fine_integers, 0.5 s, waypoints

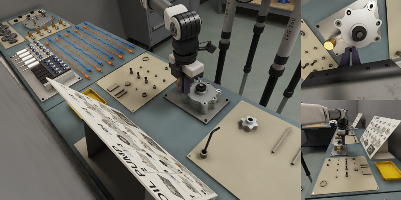R 617 130 68, 0 1 -100, -3 100 1, 9. Base. Camera 923 521 527, -28 -65 -71, -85 51 -13
61685,12973,6762,438,-31406,-93,857,0,0,0

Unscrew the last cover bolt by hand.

61685,12958,6770,13486,-28416,-52,653,0,-1,-1
